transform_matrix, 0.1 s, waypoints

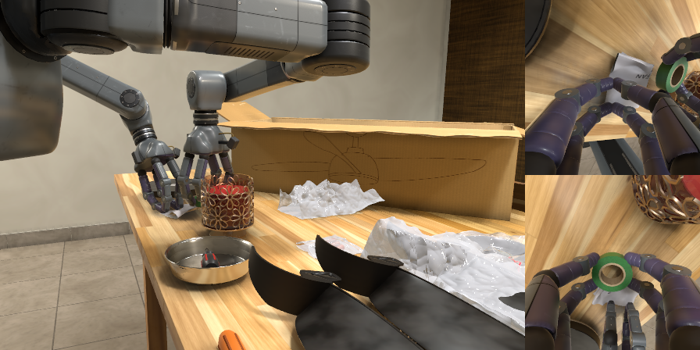R 521 -140 49, 0 0 -100, -98 18 0, 35, tips 23 -27 175, 22 27 175, -22 31 175, -22 -32 175. L 526 -25 19, -16 -49 -86, -26 -82 51, 0, tips 22 7 177, 22 -6 177, -22 -7 177, -22 6 177. Camera -379 -660 296, 91 38 -18, 39 -92 0
right matrix: -0.178 -0.984 -0.001 0.521 -0.984 0.178 -0.005 -0.140 0.005 0.000 -1.000 0.049; gripper: 0.035; thumb: 0.023 -0.027 0.175; index: 0.022 0.027 0.175; middle: -0.022 0.031 0.175; ring: -0.022 -0.032 0.175
left matrix: 0.952 -0.263 -0.160 0.526 -0.308 -0.818 -0.487 -0.025 -0.003 0.512 -0.859 0.019; gripper: 0.000; thumb: 0.022 0.007 0.177; index: 0.022 -0.006 0.177; middle: -0.022 -0.007 0.177; ring: -0.022 0.006 0.177

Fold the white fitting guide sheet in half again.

right matrix: -0.178 -0.984 -0.003 0.521 -0.984 0.178 -0.009 -0.140 0.009 0.001 -1.000 0.049; gripper: 0.019; thumb: 0.022 -0.014 0.171; index: 0.022 0.007 0.169; middle: -0.022 0.009 0.169; ring: -0.022 -0.010 0.169
left matrix: 0.969 -0.212 -0.130 0.529 -0.249 -0.832 -0.496 -0.019 -0.003 0.513 -0.859 0.018; gripper: 0.001; thumb: 0.022 -0.010 0.168; index: 0.022 0.018 0.164; middle: -0.022 0.018 0.164; ring: -0.022 -0.019 0.164
